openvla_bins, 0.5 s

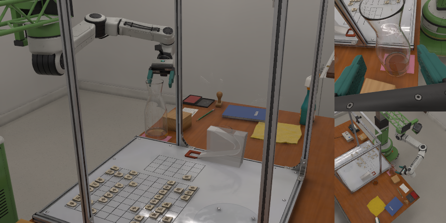R -34 -121 1765, -16 81 -57, -98 -5 19, 84. Camera 1497, -2 -92 -38

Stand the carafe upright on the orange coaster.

130 119 138 128 128 128 227
